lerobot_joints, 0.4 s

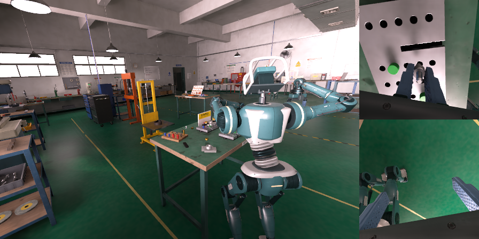R joints 40 102 -6 118 -64 115 -151, 269 -419 266, 0 0 -100, 0 -100 0, 110. L joints 103 -1 -110 70 -70 76 -3, 483 -61 67, 0 0 -100, -94 -34 0, 19. Torso joints 325. Base. Camera -877 536 568, 96 -2 -27, -4 -100 -6
{"right_j1.pos": 40.2, "right_j2.pos": 101.7, "right_j3.pos": -6.1, "right_j4.pos": 117.8, "right_j5.pos": -63.9, "right_j6.pos": 115.1, "right_j7.pos": -151.1, "right_grip.pos": 100, "left_j1.pos": 102.8, "left_j2.pos": -1.5, "left_j3.pos": -109.9, "left_j4.pos": 70.4, "left_j5.pos": -70.3, "left_j6.pos": 75.9, "left_j7.pos": -3.2, "left_grip.pos": 17, "t1.pos": 324.8, "forward.pos": 0.0, "left.pos": 0.0, "turn_left.pos": 0.0}

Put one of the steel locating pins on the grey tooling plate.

{"right_j1.pos": 40.2, "right_j2.pos": 101.7, "right_j3.pos": -6.2, "right_j4.pos": 117.8, "right_j5.pos": -63.8, "right_j6.pos": 115.1, "right_j7.pos": -151.1, "right_grip.pos": 100, "left_j1.pos": 102.5, "left_j2.pos": -1.6, "left_j3.pos": -110.1, "left_j4.pos": 70.5, "left_j5.pos": -70.6, "left_j6.pos": 75.6, "left_j7.pos": -3.0, "left_grip.pos": 0, "t1.pos": 324.8, "forward.pos": 0.1, "left.pos": 0.0, "turn_left.pos": 0.0}
